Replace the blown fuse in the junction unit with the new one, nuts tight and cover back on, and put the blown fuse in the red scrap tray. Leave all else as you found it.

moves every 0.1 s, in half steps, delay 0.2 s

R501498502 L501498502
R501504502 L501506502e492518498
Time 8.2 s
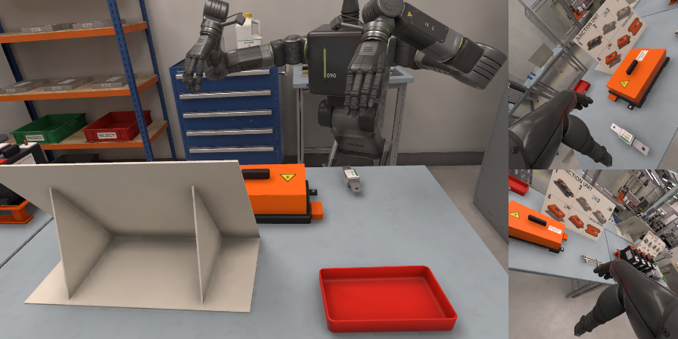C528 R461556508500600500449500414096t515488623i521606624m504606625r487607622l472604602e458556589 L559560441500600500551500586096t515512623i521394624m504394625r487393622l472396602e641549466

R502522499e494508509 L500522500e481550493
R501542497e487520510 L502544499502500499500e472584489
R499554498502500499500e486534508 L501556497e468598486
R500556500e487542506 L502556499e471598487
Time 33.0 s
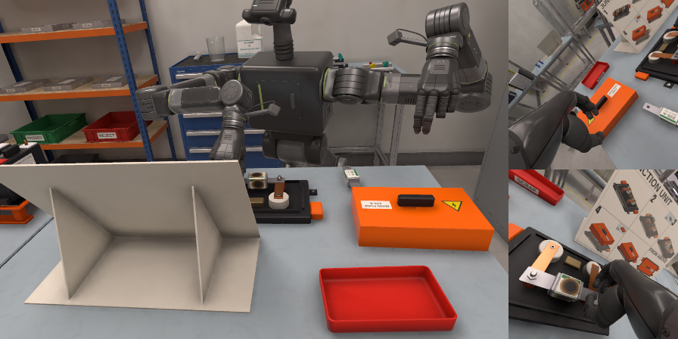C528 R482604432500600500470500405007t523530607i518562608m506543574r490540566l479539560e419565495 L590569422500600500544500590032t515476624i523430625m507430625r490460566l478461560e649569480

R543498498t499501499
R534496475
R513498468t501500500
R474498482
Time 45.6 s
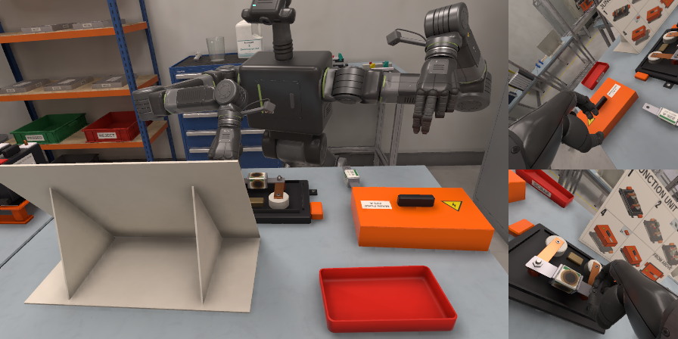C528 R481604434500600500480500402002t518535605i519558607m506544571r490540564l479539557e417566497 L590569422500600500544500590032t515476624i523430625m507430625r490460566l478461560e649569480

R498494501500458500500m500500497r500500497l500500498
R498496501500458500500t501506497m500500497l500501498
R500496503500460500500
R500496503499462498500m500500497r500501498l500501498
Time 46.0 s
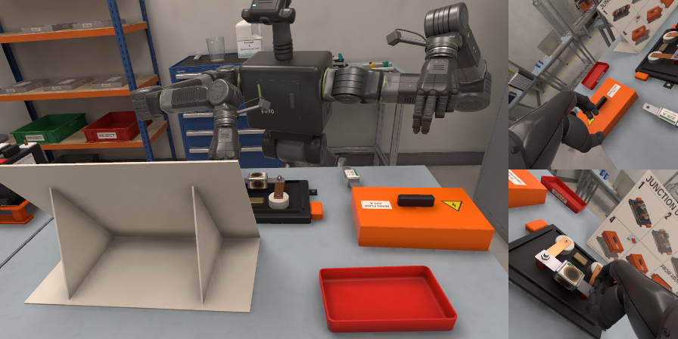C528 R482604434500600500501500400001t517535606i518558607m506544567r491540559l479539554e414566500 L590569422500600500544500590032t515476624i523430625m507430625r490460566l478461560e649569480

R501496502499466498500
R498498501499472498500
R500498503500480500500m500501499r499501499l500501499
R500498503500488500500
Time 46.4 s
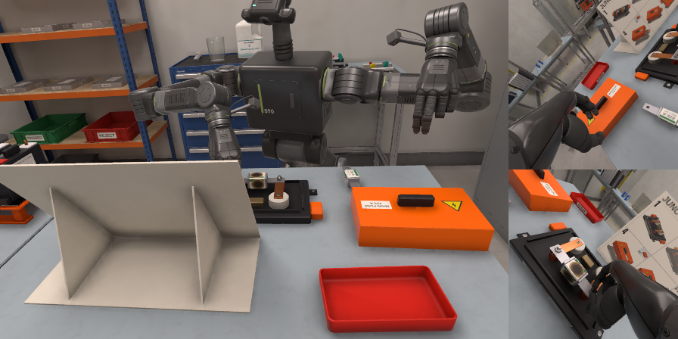C528 R482603434500600500526500404001t517535606i518558608m506544564r491540557l479541552e411568503 L590569422500600500544500590032t515476624i523430625m507430625r490460566l478461560e649569480

R500496503
Rr500502500
hold
hold
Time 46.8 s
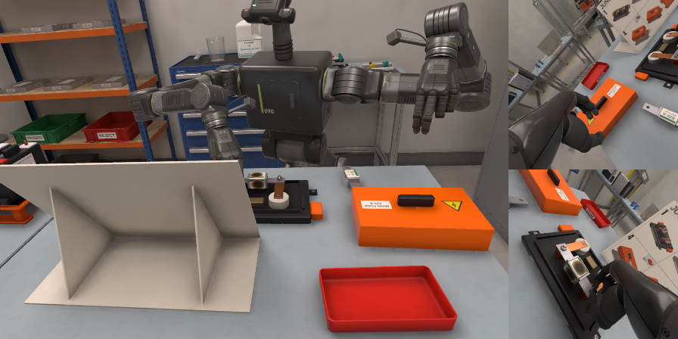C528 R482603433500600500536500407001t517535606i518558608m506545563r490541556l478542551e411568503 L590569422500600500544500590032t515476624i523430625m507430625r490460566l478461560e649569480

hold
R500494503
R500492503
R500488503500502500500
R500484503500506500500
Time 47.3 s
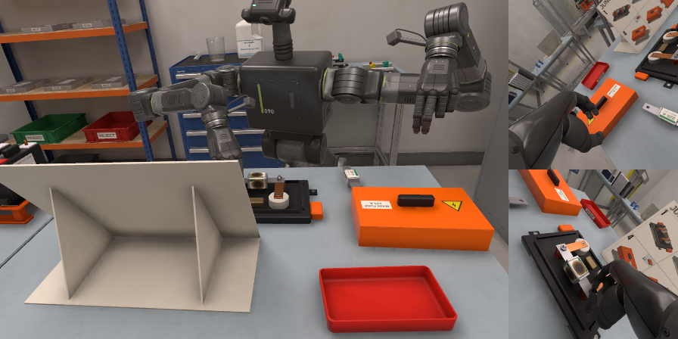C528 R482603433500600500536500407001t517535606i518558608m506545563r490543556l478542551e411568504 L590569422500600500544500590032t515476624i523430625m507430625r490460566l478461560e649569480

R498478504500514500500
R500472503498522501500
R500474503498522501500
hold
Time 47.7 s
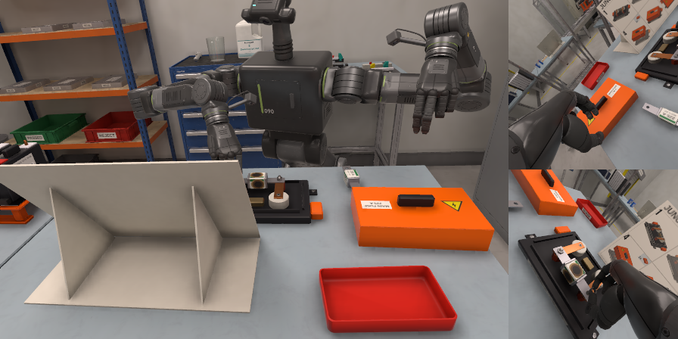C528 R482600434500600500530501405001t517535606i518558608m506545563r490543556l478542551e411566503 L590569422500600500544500590032t515476624i523430625m507430625r490460566l478461560e649569480

hold
hold
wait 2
R470498510502508499500
R440498517502514499500
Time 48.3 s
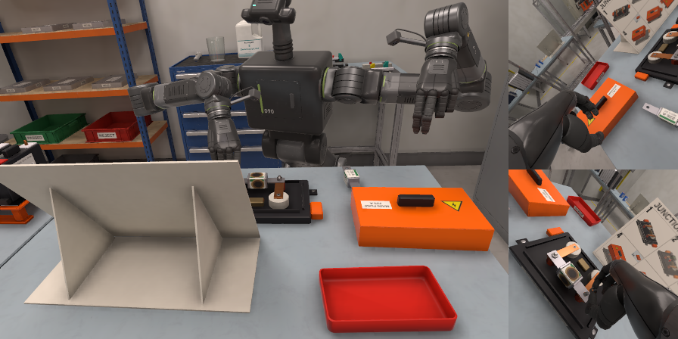C528 R482598434499600500523500403001t517535606i518558608m506545563r490543556l478542551e412564502 L590569422500600500544500590032t515476624i523430625m507430625r490460566l478461560e649569480

R413498524499520498500
R403498527499522498500
R394498528500524500500
R394498529500524500500
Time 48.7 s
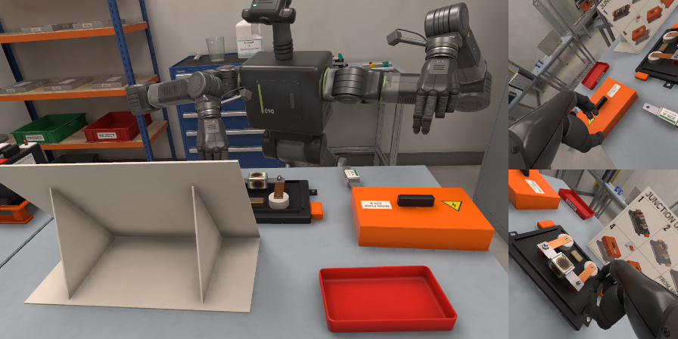C528 R472598436500600500515500401001t517535606i518558608m506545563r490543556l478542551e407564508 L590569422500600500544500590032t515476624i523430625m507430625r490460566l478461560e649569480

R397504529500526500500
R402516525500526500500
R425546520500518500500
R455574513500508500500
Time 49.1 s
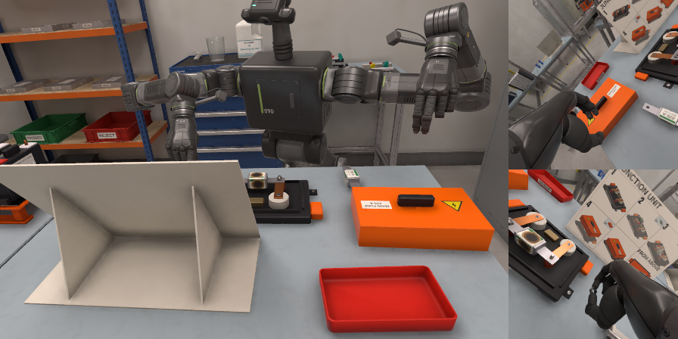C528 R452598441501600500498500400001t517535606i518558608m506545563r490543556l478542551e398565522 L590569422500600500544500590032t515476624i523430625m507430625r490460566l478461560e649569480

R480584507
R492576503
R498550501
R500530503t501504498i501495497
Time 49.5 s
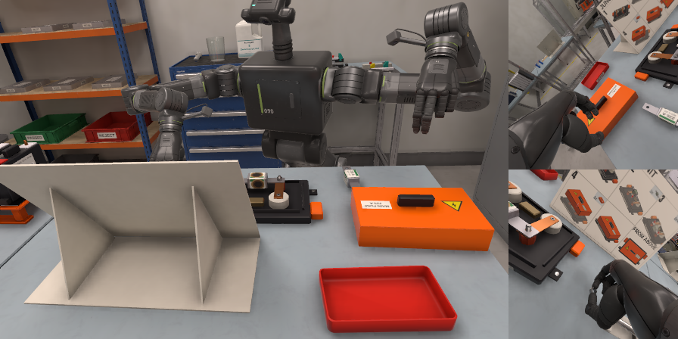C528 R441610444501600500490500401001t517535606i518558608m506545563r490543556l478542551e395572531 L590569422500600500544500590032t515476624i523430625m507430625r490460566l478461560e649569480

R500510503t500501499i500498499
R500502503t500499500i500501500
Rt500499500
Rt500498500i500502500
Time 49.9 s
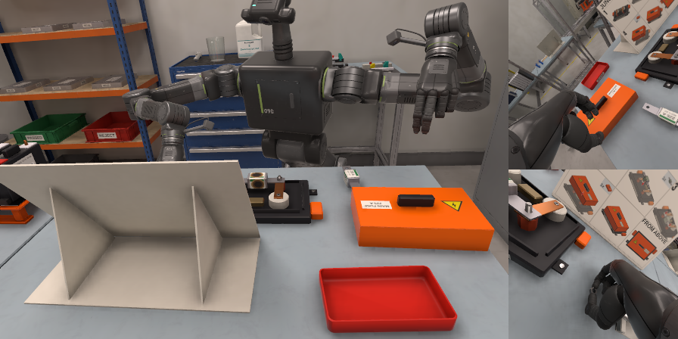C528 R441618444501600500490500401002t518534606i518558607m506545563r490543556l478542551e395575531 L590569422500600500544500590032t515476624i523430625m507430625r490460566l478461560e649569480

Rt500498500i500502500
Rt500496501i499504500
Rt500497500i499504500
Rt500499500i499504500
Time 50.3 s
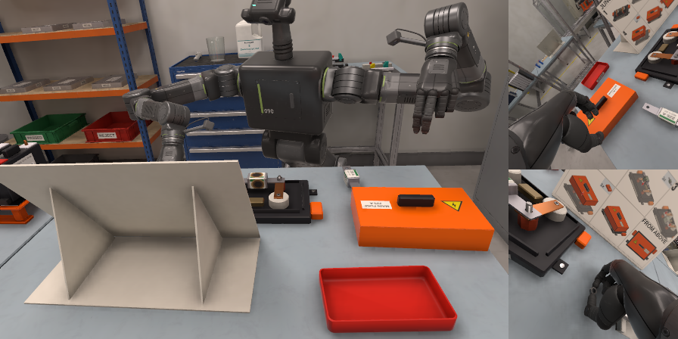C528 R441618444501600500490500401005t518533606i518560608m506545563r490543556l478542551e395575531 L590569422500600500544500590032t515476624i523430625m507430625r490460566l478461560e649569480

hold
hold
hold
R498470501m500499512r500497510l501497509
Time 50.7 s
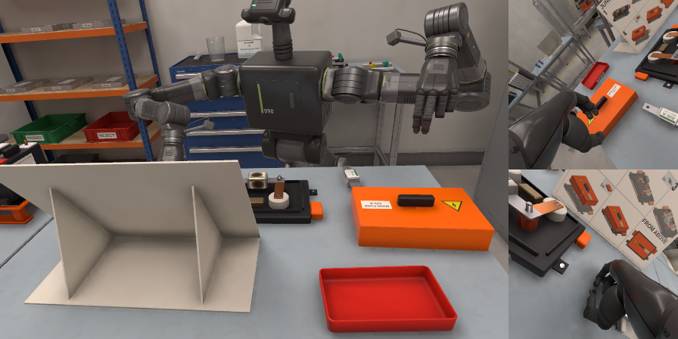C528 R441618444501600500490500401010t518530606i518565607m506545563r490543556l478542551e395575531 L590569422500600500544500590032t515476624i523430625m507430625r490460566l478461560e649569480

R498438501t500503499i500498499m500499511r500497509l501498508
R500404500t501505498i501495498m500500505r500499504l500499504
R508398501t501507498i501494498m500500497r500500497l500501498
R538408494500504500500t500499501i500501501m500500502r500500502l500500502
R572434489500508500500t500499501i500500501m500500503r500500503l500500502e528454437
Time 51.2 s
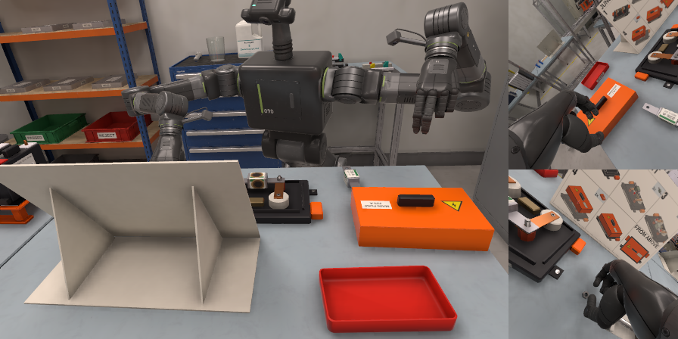C528 R441608444501600500490500401006t518533605i518563606m506543572r490540564l479539558e395571530 L590569422500600500544500590032t515476624i523430625m507430625r490460566l478461560e649569480

R598466485501510502500t499497502i499501502m500500504l500499503
R609486482501510502500t499500500i500498500m500500501l500500501
R615496480500510500500t500499500i500500501
R613500481500510500500t500499500
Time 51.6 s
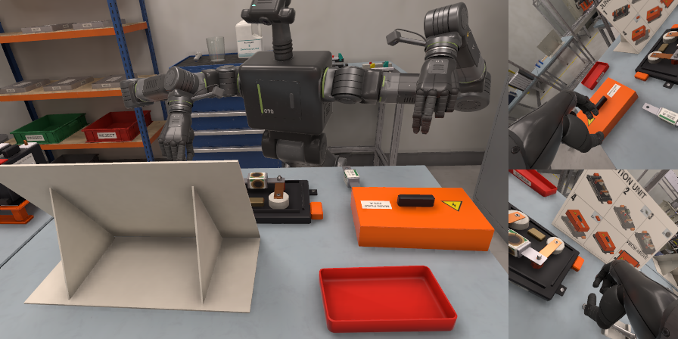C528 R453594442500600500486500401004t518533606i518562607m506543574r490540566l478539559e399562520 L590569422500600500544500590032t515476624i523430625m507430625r490460566l478461560e649569480

R611498482500510500500
R614498483500510500500
R613498481500510500500
R613498481499510498500
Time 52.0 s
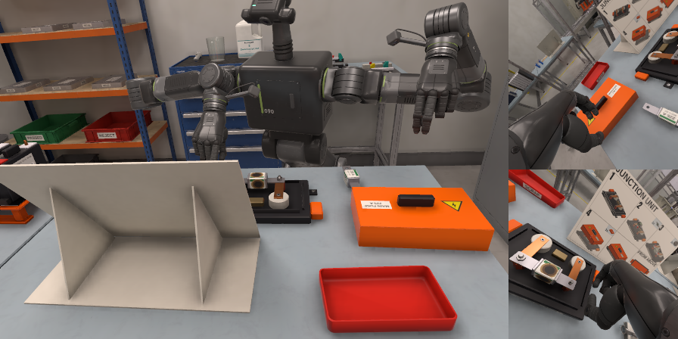C528 R475594438500600500479500402005t518532606i518562608m507543574r490540566l478539560e413559502 L590569422500600500544500590032t515476624i523430625m507430625r490460566l478461560e649569480

R613500481499510498500
R605504484498510501500
R579518489
R548526494
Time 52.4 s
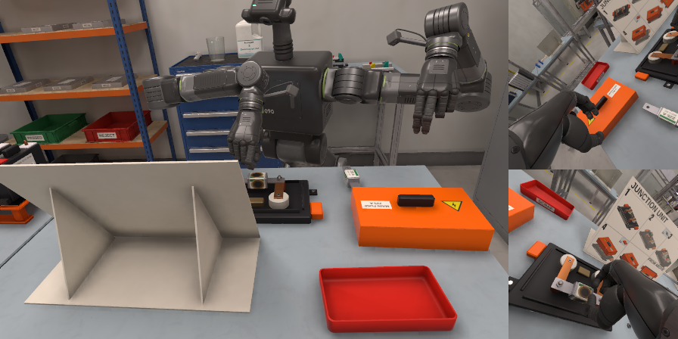C528 R498594433500600501472501404005t518532606i518562608m507543574r490540566l478539560e431556488 L590569422500600500544500590032t515476624i523430625m507430625r490460566l478461560e649569480

R519522499499502498500
hold
hold
R500498503
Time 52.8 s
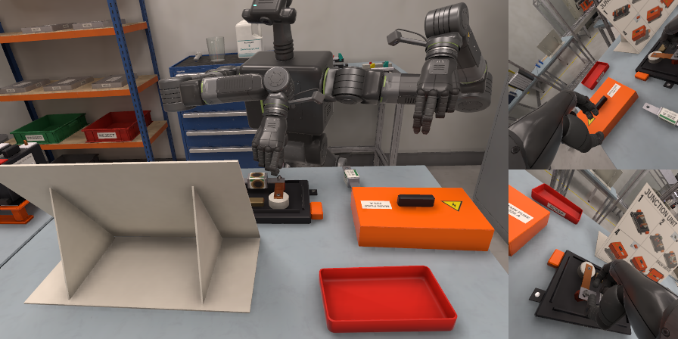C528 R509599431499600500469500405005t518532606i518562608m507543574r490540566l478539560e442557482 L590569422500600500544500590032t515476624i523430625m507430625r490460566l478461560e649569480

hold
hold
R500510503500498500500
R501524502
